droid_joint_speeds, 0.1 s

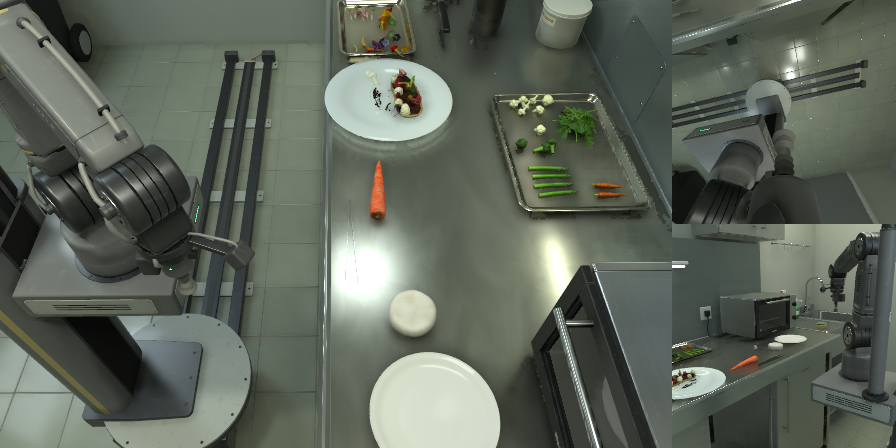R joints 43 -12 -2 123 0 69 -44, 277 -217 1135, 0 0 -100, 0 -100 0, 40. Torso joints 505. Base. Camera 481 -581 1745, -1 61 -79, 100 0 -1

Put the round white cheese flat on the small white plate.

[-0.11, 0.20, 0.14, -0.09, 0.03, -0.11, 0.23, 0.00, 0.000, 0.000, 0.000, 0.00]
